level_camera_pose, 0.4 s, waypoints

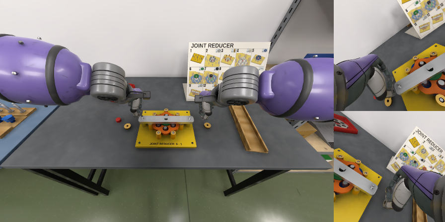R 143 329 314, 0 100 0, 0 0 100, 9, tips 17 29 107, 18 62 108, 6 45 63, -10 43 55. L -116 328 328, 0 100 0, 0 0 -100, 9, tips 17 -29 107, 18 -63 108, 6 -45 66, -10 -41 59. Base. Head 0 45. Camera 417, 0 71 71, 100 0 0
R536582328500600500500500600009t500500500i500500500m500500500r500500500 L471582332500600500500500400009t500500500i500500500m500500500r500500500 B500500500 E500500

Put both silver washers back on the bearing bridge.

R525584327500600500500500600000t500504498i501494497 L474584327500600500500500400007t500499498i501503498 E501500
